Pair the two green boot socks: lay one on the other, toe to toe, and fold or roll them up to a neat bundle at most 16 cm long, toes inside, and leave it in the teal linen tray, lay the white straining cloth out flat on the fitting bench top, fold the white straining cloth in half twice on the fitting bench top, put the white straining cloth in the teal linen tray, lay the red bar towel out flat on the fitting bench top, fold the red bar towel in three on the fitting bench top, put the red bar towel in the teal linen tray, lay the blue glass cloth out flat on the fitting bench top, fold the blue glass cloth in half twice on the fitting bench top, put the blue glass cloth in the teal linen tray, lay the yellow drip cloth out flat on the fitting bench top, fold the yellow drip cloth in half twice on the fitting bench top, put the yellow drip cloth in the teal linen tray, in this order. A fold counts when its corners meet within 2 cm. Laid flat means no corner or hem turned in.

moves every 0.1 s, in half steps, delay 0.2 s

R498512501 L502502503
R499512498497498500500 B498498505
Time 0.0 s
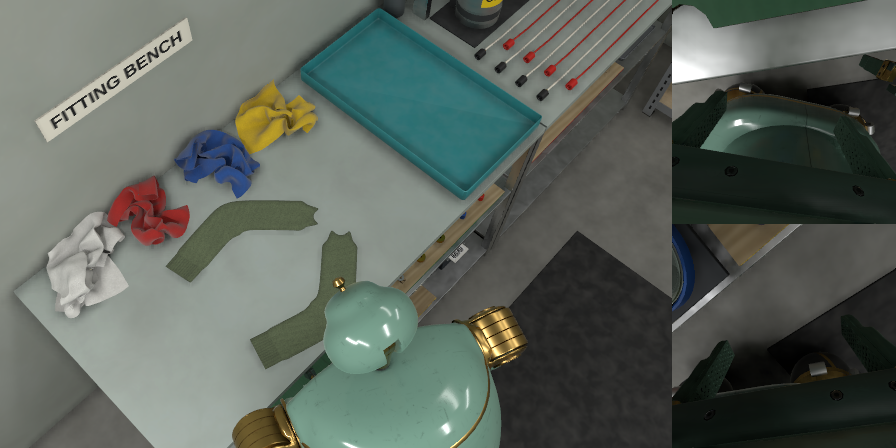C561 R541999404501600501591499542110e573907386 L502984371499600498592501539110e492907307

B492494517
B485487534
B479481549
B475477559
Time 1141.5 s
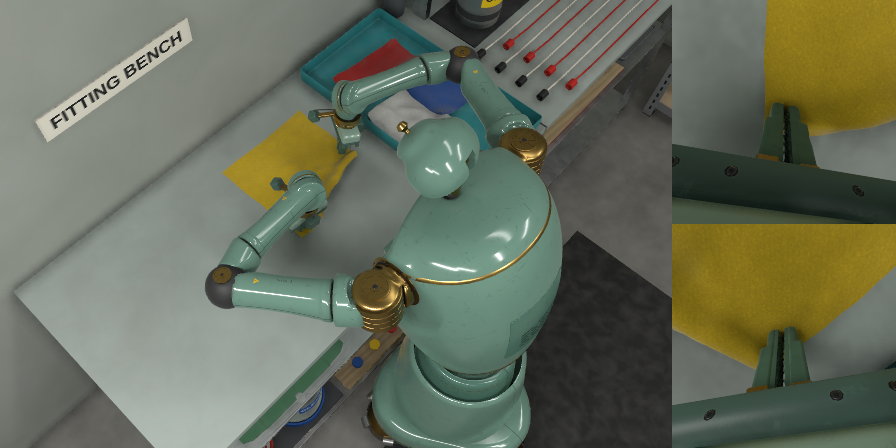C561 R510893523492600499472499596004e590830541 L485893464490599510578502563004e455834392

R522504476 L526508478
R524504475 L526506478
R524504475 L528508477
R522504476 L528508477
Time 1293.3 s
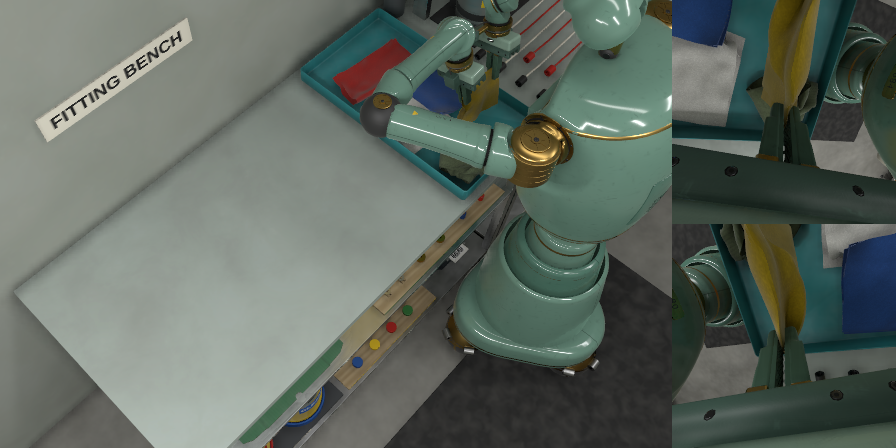C561 R609848551509596475430524567004e666783605 L589848532524597492569478431004e538792472

B501481500
B501488500
hold
R501500494 L500502493 B500505500
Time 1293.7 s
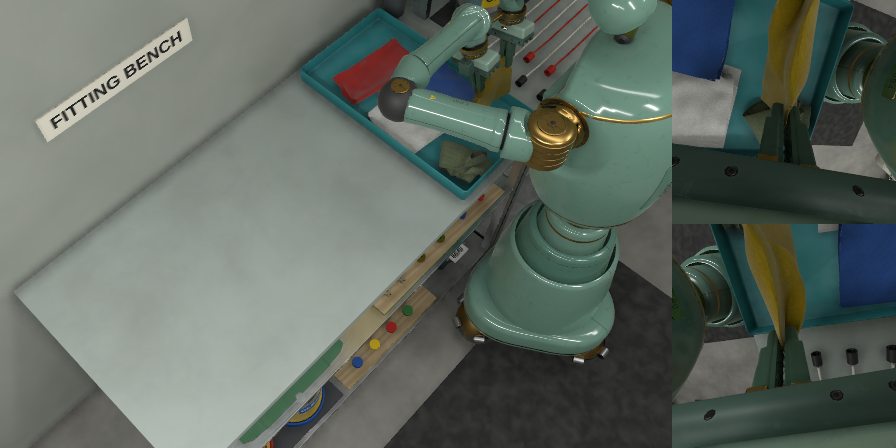C561 R617848560509596475430524567004e674783614 L597848541523597492569478431004e546792481

R504502499500500500500 B500511500
B500510501
hold
hold
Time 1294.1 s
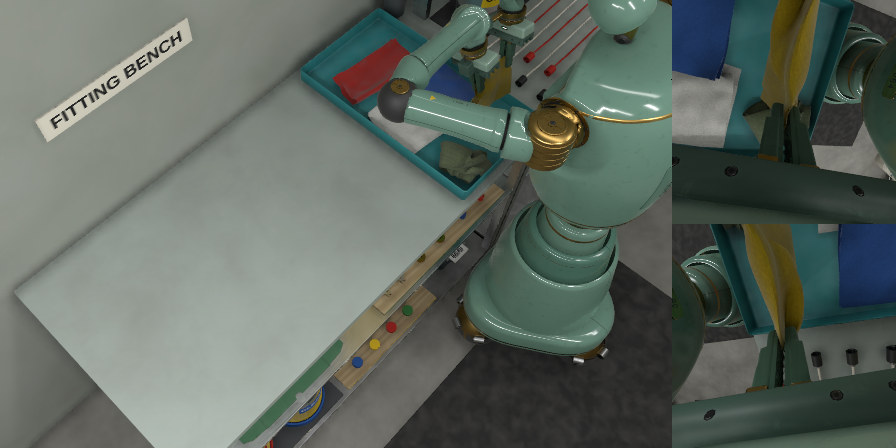C561 R616848559508596475430524567004e674783613 L596849540524597492569478431004e545792479

hold
L502500496
hold
hold
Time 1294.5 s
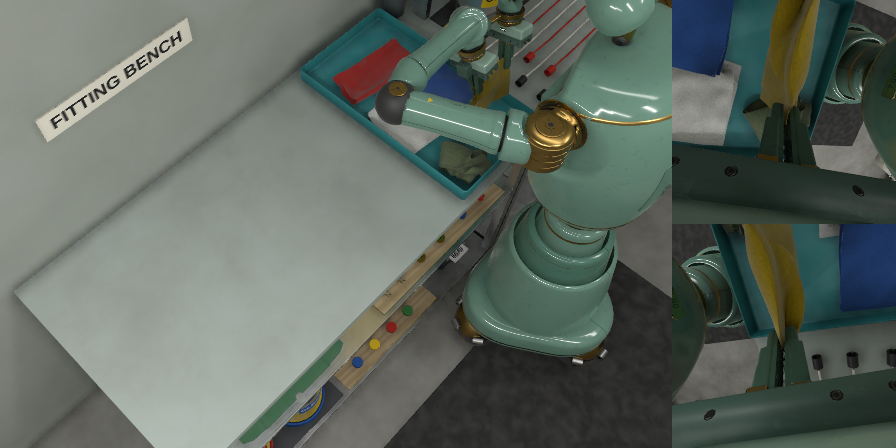C561 R616848558508596475430524567004e673783612 L595848539524597493569478431004e545792478

hold
hold
hold
R505502496500500500500 L504502495500500500500
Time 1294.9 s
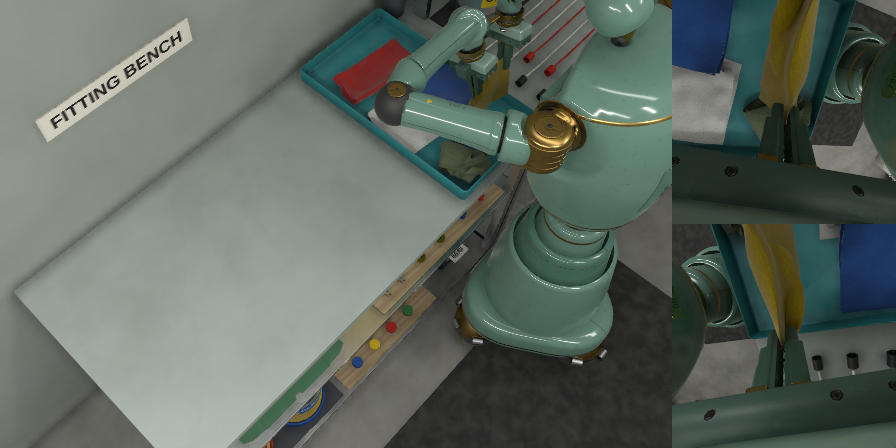C561 R615848558509596475429524567004e673783612 L595848539524597493569478431004e544792478

hold
L502500496
hold
hold
hold
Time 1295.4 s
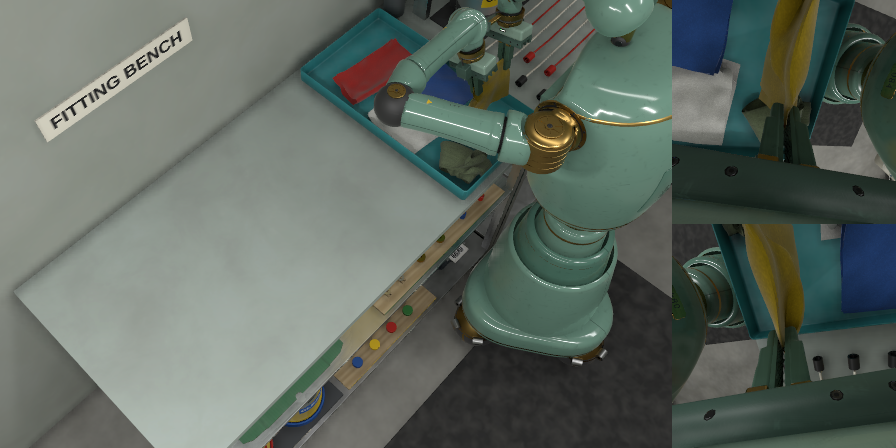C561 R615848558508596474429524567004e673784612 L595848538524597493569477431004e544792477

B500502500
B500504500
B500505500
B500505500
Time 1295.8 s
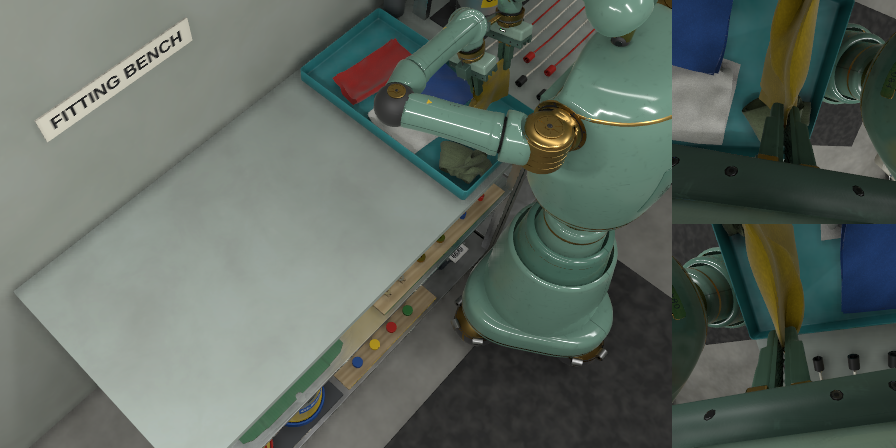C561 R615848558508596474429524567004e673784612 L595848538524597493569477431004e544792477

R505502496500500500500 L504502495500500500500 B500499500
hold
L504500499
hold
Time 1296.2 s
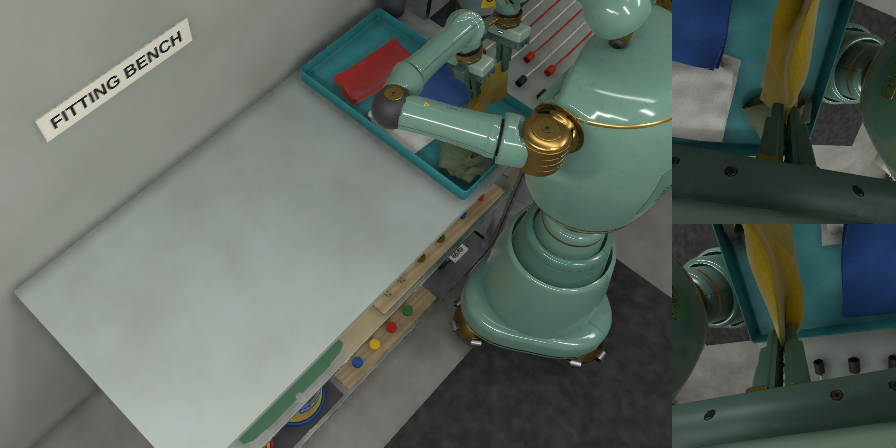C561 R614848556508596474429524567004e672784611 L594849537525597493569477431004e543792476

hold
hold
hold
hold
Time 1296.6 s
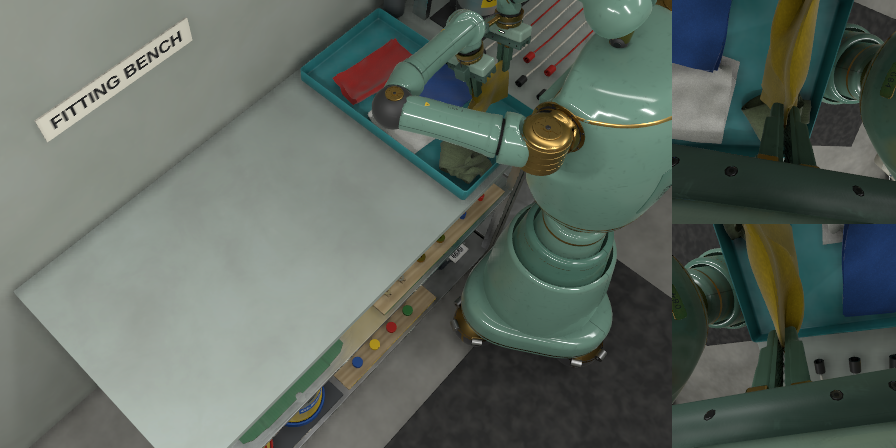C561 R615848556508596473429524566004e673784612 L594848537525597493569477431004e543792476

hold
hold
hold
hold
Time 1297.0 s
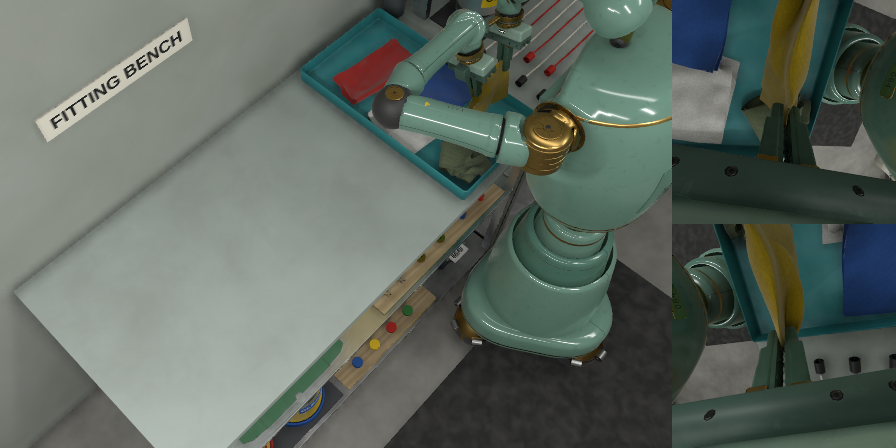C561 R615848557508596473429524566004e673784612 L595848537525597493569477431004e543792476

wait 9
R508506497 L508506497498500501500
R514512495499500496500 L513512498497500500500
R520520490498500494500 L521520494496500498500
R523526488497500492500 L526526491495500496500
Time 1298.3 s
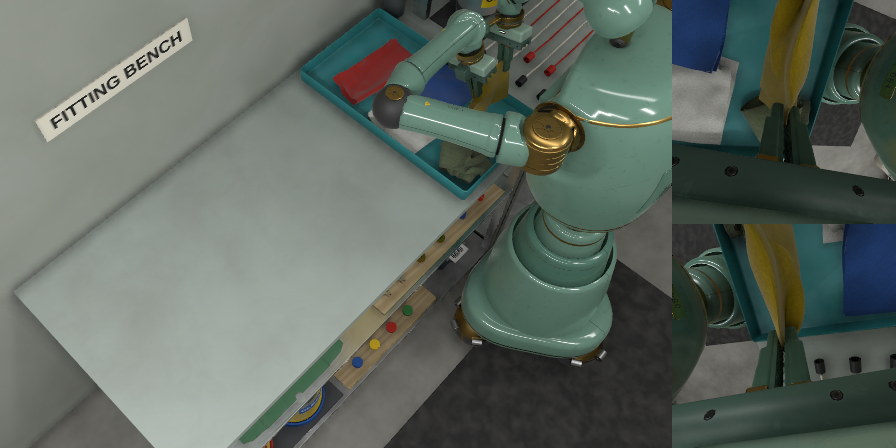C561 R615849556508596473429524566004e673784612 L595849537525596492569477431004e543793477

R524528485497500492500 L530530487492502496500
R524530479496500491500 L532532486491502494500
R525532476494500492500 L531534484492500493500
R524534475494500492500 L528536481492498493500
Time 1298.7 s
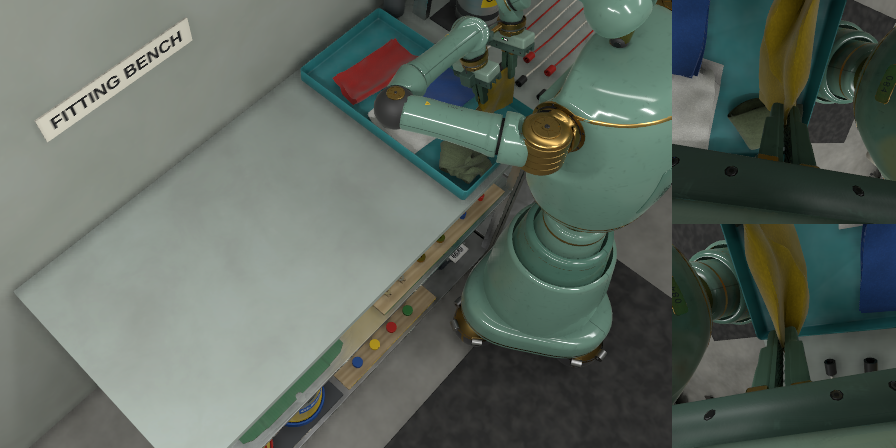C561 R620854554513595470431530566004e673787612 L600855535528595487567471432004e544796479

R525536474493500490500 L528534477491500492500
R526534471491500492500 L529530476491500492500
R527528470494500495500 L531526474495500494500
R531522472498500497500 L531522474498500497500
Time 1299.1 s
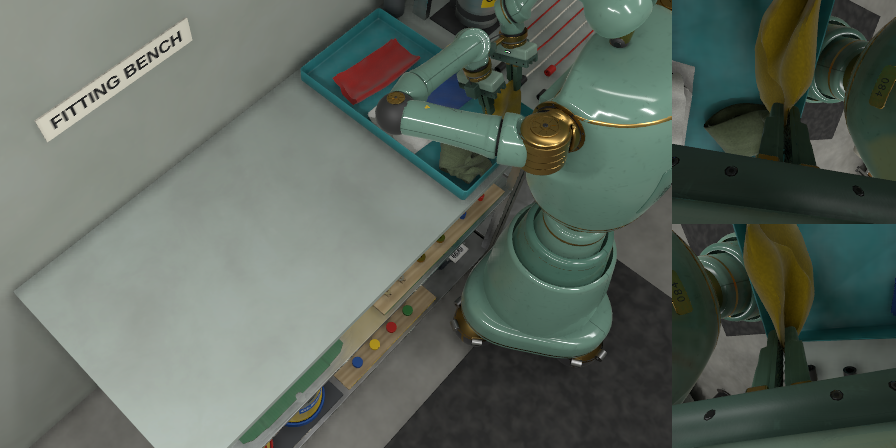C561 R625861550520592465433539563004e673793612 L606862531534592482565463434004e545802480

R531516472 L530518473
R526512475 L528514474
R522508479 L523510478
R518506481500500497500 L517508482
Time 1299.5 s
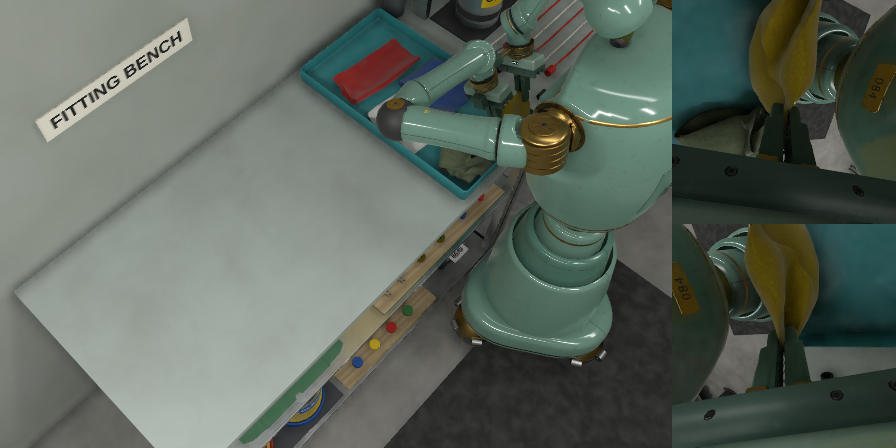C561 R631865544522590463434542562004e673798612 L611866526537591480564460435004e546807479

R510506487
L505502496498500501500
hold
hold
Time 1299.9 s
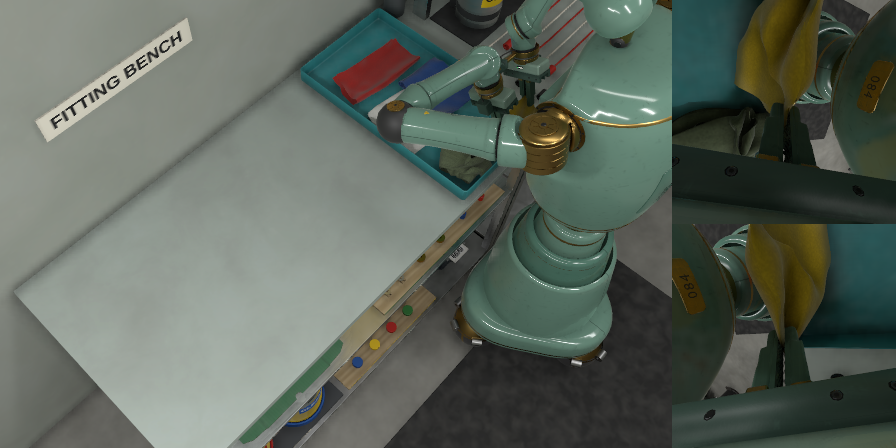C561 R633866542523590462434542562004e673799612 L614867523537591480564460435004e546808479

hold
hold
R504504495 L504504499
L506504498
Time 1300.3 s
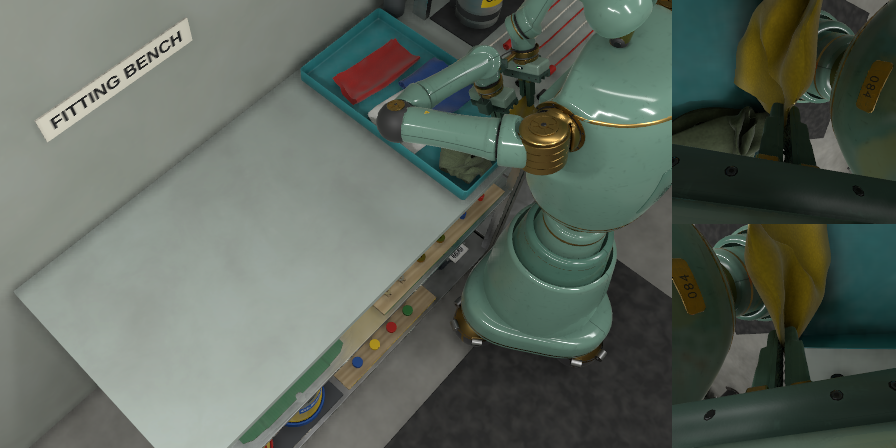C561 R633866542523590462434543562004e673799612 L614867524537591479564459435004e546808479

hold
hold
hold
L504502499
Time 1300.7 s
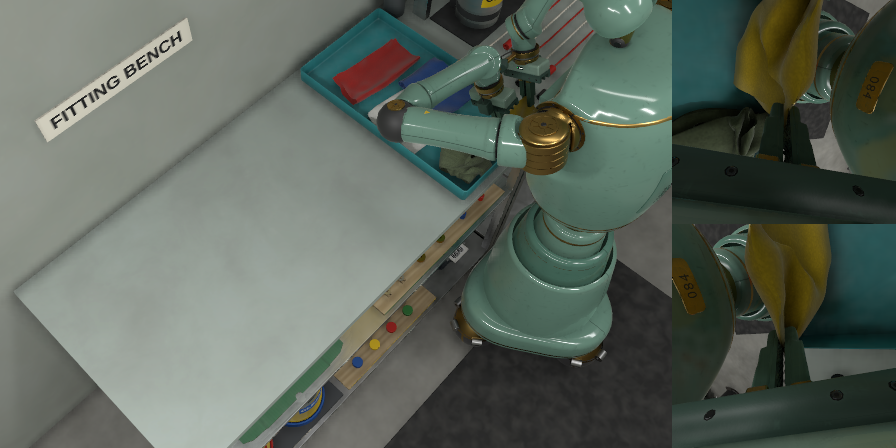C561 R633866542522590462434542562004e673799612 L614867524536591479564459435004e546808480

hold
hold
hold
hold
hold
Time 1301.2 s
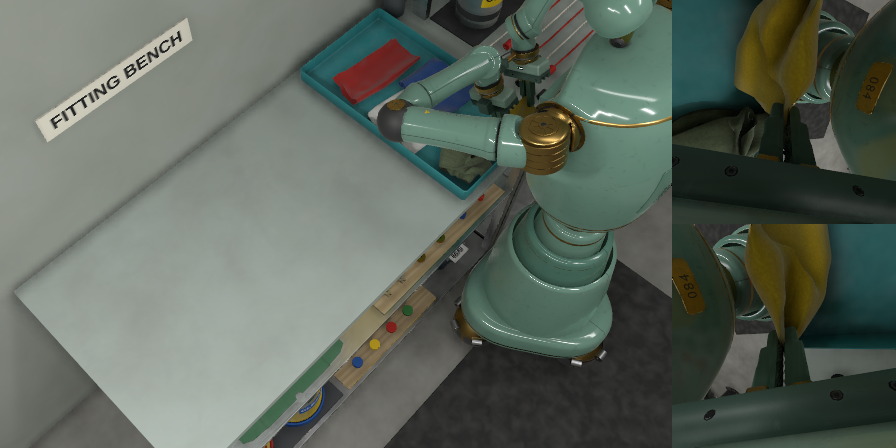C561 R633866542522590462434542562004e673799612 L614867524537591479564459435004e546808480

R503504498499500498500 L504504499498500497500
R502506499496500495500 L504506499494500495500
R500510500493500490500 L503508500491500492500
R499512498489500488500 L502508499489500488500
R499510498486500485500 L500508500486500485500
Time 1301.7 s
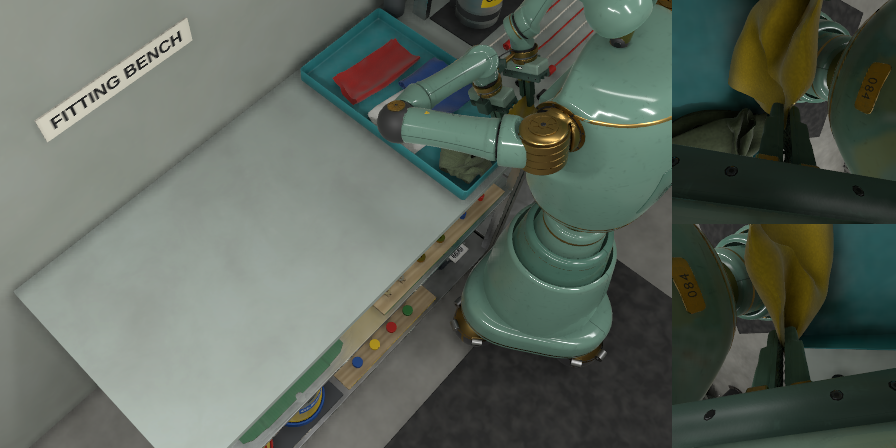C561 R633866542525588460435546561004e673800612 L614867524539589477563455436004e547809480

R497508500486500485500 L501508502484500485500
R497508500486500485500 L501508502485500486500
R497510500489500486500 L500508500486500488500
R500508500492500489500 L499508498490500490500
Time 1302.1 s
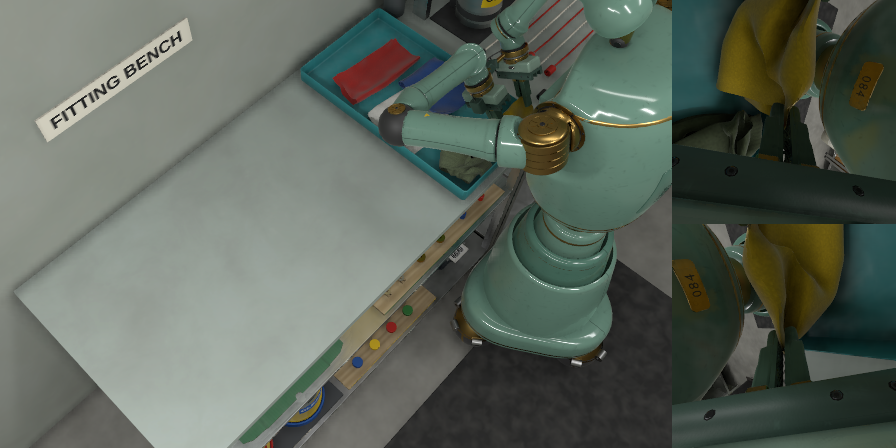C561 R632868543533581451441558556004e673803611 L614869525549581468557442442004e547812480

R502506499494500492500 L500506497494500495500
R502506499 L502504496496500498500
hold
hold
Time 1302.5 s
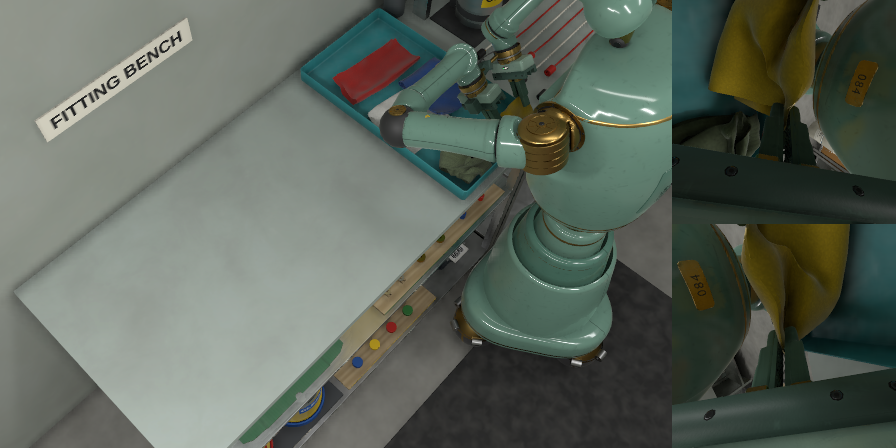C561 R632869543539574446445566551004e672806611 L613869525554575463553435446004e548814480

hold
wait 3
R500504500 L498506501
R495506504 L492508506
R489508508 L486508511501502502500
